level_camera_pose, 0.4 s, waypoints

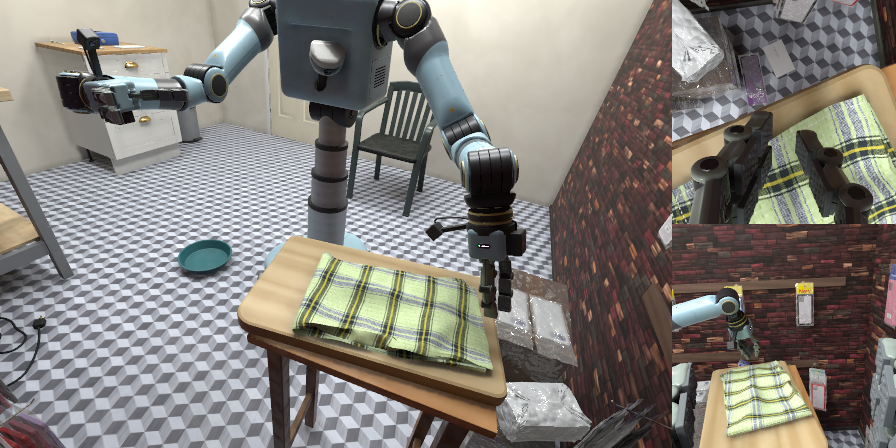R -291 133 554, 87 -9 -49, -49 1 -87, 104. L 292 388 375, 21 92 -34, -67 -12 -74, 18. Camera 1174, 4 54 84, 100 -7 0
R427533389587491451451501413104 L573597344521592466433488426018

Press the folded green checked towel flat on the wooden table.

L576598354526595482456495410023
